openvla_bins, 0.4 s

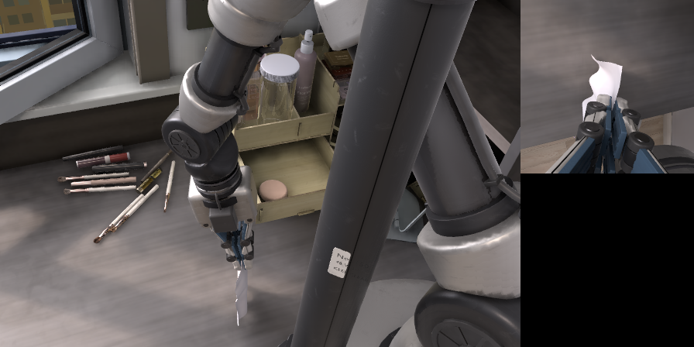R -28 119 846, 17 70 70, 98 -12 -12, 2. Camera 845, 7 -70 -71

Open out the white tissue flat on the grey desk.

118 130 146 123 174 126 1
